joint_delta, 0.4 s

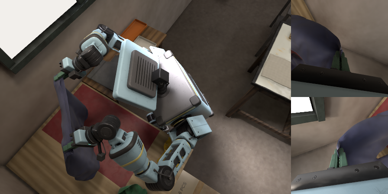R joints 158 30 -77 90 -113 95 -30, 577 -162 572, 88 -9 -47, -46 4 -89, 3. L joints 152 31 -71 86 -112 87 -42, 609 166 571, 88 -8 -47, 47 -4 88, 3. Torso joints 381. Base. Camera 390 433 1364, -17 -40 -90, -92 39 0

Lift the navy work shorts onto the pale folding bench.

R500500500500500501500497 L500501500501499500500498 B500500500
